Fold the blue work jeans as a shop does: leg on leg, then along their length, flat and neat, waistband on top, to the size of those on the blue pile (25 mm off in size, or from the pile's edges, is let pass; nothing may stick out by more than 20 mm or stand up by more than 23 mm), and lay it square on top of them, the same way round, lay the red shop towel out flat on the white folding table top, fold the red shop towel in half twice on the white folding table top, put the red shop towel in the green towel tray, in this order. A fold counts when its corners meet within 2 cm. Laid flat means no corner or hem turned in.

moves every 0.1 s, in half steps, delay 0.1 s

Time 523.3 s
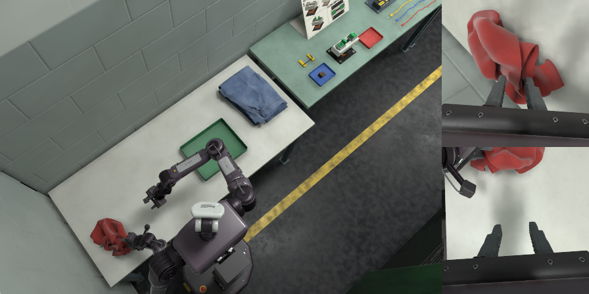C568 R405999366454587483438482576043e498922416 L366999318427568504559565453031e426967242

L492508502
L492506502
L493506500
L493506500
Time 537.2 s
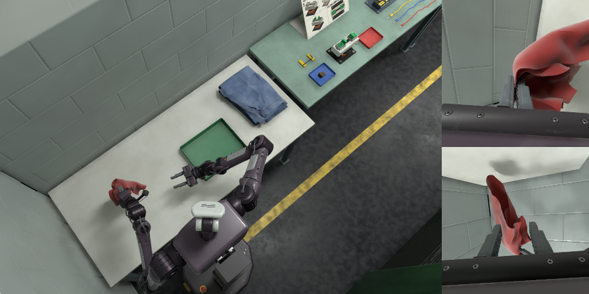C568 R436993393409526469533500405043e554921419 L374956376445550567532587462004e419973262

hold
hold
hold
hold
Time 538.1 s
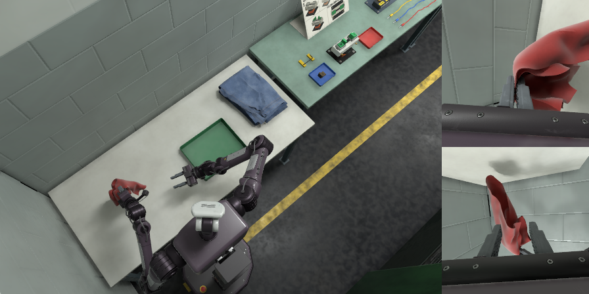C568 R436993393409526469533500405043e554921419 L374956376445550567532587462004e419973262

R502496494471516497500 L500496507500496500500
R502496494470516499500 L501498506500496500500
R502496494470516499500 L504496508500496500500
R502496494470516499500 L503494509500496500500
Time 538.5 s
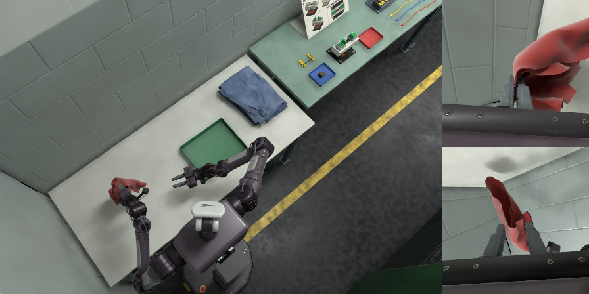C568 R436993393406521474522479405032e555924418 L374955379443550565533587462004e410969263

R501496496470516499500 L503496509500496500500
R502496497471516497500 L503498509500496500500
R503496495471516497500 L502498508500496500500
R503496495470516499500 L502496508502496501500
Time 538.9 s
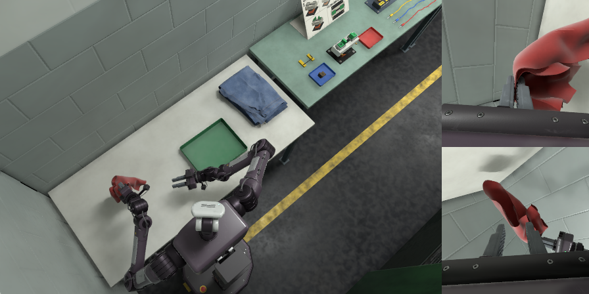C568 R436992392403517482508454412032e557927416 L374955381441550563535586463004e399963266

R503496495471516500500 L500496510500496500500
R502496494471518497500e497510498 L500498510500496500500
R502496494471516497500 L503498509500496500500
R502496497471516500500 L503496507500496500500
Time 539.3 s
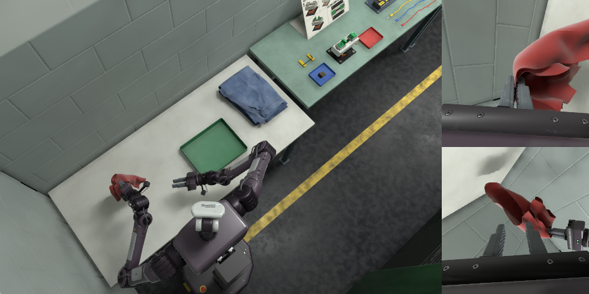C568 R437992391402516490497437423032e558929415 L374955384439550562536587465004e394960268

R503498495470516499500 L503496507500496500500
R502498494470516499500 L502498508500496500500
R503498495471516497500 L502498508500496500500
R505498496471516497500 L503498509502496501500
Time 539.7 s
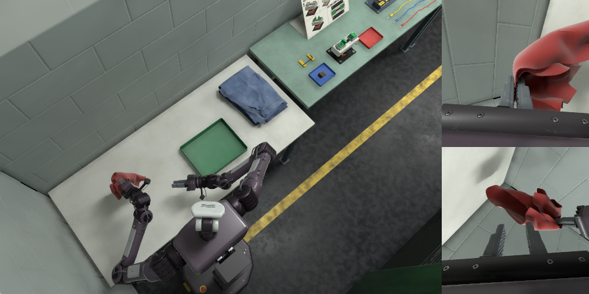C568 R437991391401516499487419443032e559932413 L374954386437550559537586466004e388955273

R503498495470516499500 L502498508502496501500
R502500497470516499500 L501496506500496500500
R502500497471516497500 L503496507500496500500
R503498495472516498500 L502496508500496500500
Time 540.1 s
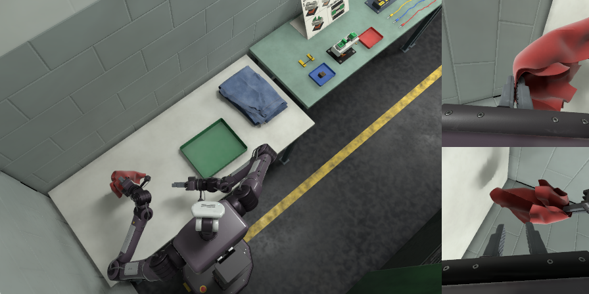C568 R437991390402519508480408466032e559934412 L374954389435550557538587467004e384950277

R505498496471516497500 L502498508500496500500
R505498496470516499500 L504500508500496500500
R499496497470518499500 L503496507500496500500
R493494500471518500500 L502494508500496500500
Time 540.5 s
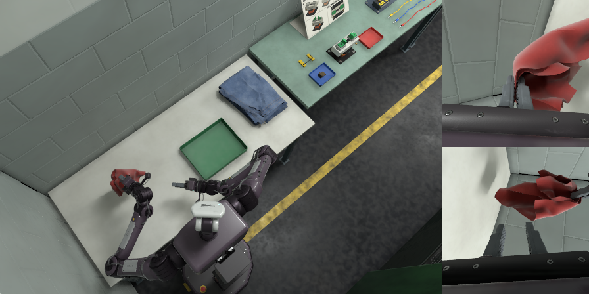C568 R438991390404523515475404491032e560936411 L375954391433550555539587468004e382947281

R484492502472516505500e480512501 L502496511500496500500
R475486505475518512500 L502498511500494500500
R468484508475520515500 L502498511500494500500
R467488509474520514500 L502494508502494501500
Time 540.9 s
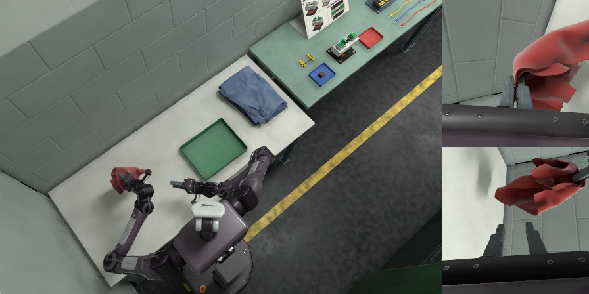C568 R434989391405523522480403512032e557939411 L375953393431550552540586470004e381945284

R466486511474520514500 L502494508502494501500
R464486510475520515500 L502496508500496500500
R463488511475520515500 L503496509500496500500
R463486511475520515500 L502496511500494500500
